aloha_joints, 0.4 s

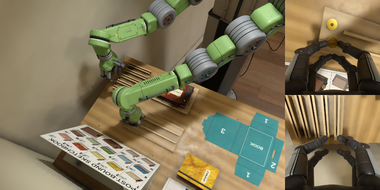R joints 14 -15 81 41 129 137 103, 499 -299 122, 0 0 -100, 98 21 0, 20, tips 19 -18 146, 18 18 147, -18 18 146, -18 -18 146. L joints -29 53 -5 43 144 110 110, 599 -85 41, 0 0 -100, -45 89 0, 19, tips 18 17 146, 18 -17 146, -18 -5 145, -18 5 145. Torso joints 758. Base. Camera 779 252 1014, -28 -36 -89, -66 75 -9
[-0.501, 0.923, -0.089, 0.743, 2.521, 1.914, 1.918, 0.15, 0.018, 0.017, 0.146, 0.018, -0.017, 0.146, -0.018, -0.005, 0.145, -0.018, 0.005, 0.145, 0.239, -0.257, 1.409, 0.724, 2.247, 2.384, 1.790, 0.15, 0.019, -0.018, 0.146, 0.018, 0.018, 0.147, -0.018, 0.018, 0.146, -0.018, -0.018, 0.146, 0.758, 0.000, 0.000, 0.000]

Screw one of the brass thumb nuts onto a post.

[-0.499, 0.688, 0.058, 1.043, 2.337, 2.238, 1.921, 0.03, 0.018, 0.002, 0.139, 0.018, 0.004, 0.136, -0.018, 0.014, 0.134, -0.018, -0.014, 0.134, 0.238, -0.259, 1.410, 0.725, 2.247, 2.385, 1.790, 0.15, 0.019, -0.018, 0.146, 0.018, 0.018, 0.147, -0.018, 0.019, 0.146, -0.018, -0.018, 0.147, 0.758, 0.000, 0.000, 0.000]
